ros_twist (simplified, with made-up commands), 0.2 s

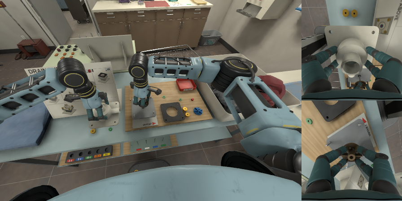R 434 -16 144, 0 0 -100, -87 49 0, 19, tips 19 -17 129, 19 18 130, -19 17 130, -19 -21 131. L 390 178 171, 0 0 -100, 100 0 0, 60, tips 19 38 125, 19 -38 126, -19 -38 124, -19 38 124. Base. Head -9 54. Camera 126 -10 583, 57 -9 -82, -15 -99 0

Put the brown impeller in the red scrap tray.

right_twist: {linear: {x: 0.058, y: -0.102, z: 0.032}, angular: {x: 0.01, y: -0.05, z: -0.25}}
right_gripper: {position: 0.004}
right_thumb: {thumb_x: 0.000, thumb_y: 0.000, thumb_z: 0.000}
right_index: {index_x: 0.000, index_y: 0.000, index_z: 0.000}
right_middle: {middle_x: 0.000, middle_y: 0.000, middle_z: 0.000}
right_ring: {ring_x: 0.000, ring_y: 0.000, ring_z: 0.000}
left_twist: {linear: {x: 0.000, y: 0.000, z: 0.000}, angular: {x: 0.00, y: 0.00, z: 0.00}}
left_gripper: {position: 0.044}
left_thumb: {thumb_x: 0.000, thumb_y: 0.000, thumb_z: 0.000}
left_index: {index_x: 0.000, index_y: 0.000, index_z: 0.000}
left_middle: {middle_x: 0.000, middle_y: 0.000, middle_z: 0.000}
left_ring: {ring_x: 0.000, ring_y: 0.000, ring_z: 0.000}
cmd_vel: {linear: {x: 0.000, y: 0.000}, angular: {z: 0.00}}
head: {pan: 0.00, tilt: 0.00}
